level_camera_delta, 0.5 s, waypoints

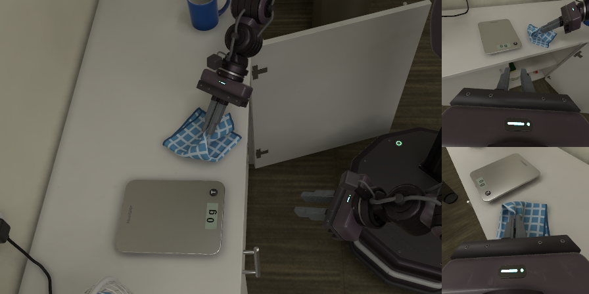R -105 950 673, -42 62 -67, -85 0 53, 2. L 86 880 439, -73 58 37, 45 0 90, 23. Camera 1734, -7 84 55, 100 8 0

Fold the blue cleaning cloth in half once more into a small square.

R483436512500485500498 L500500500
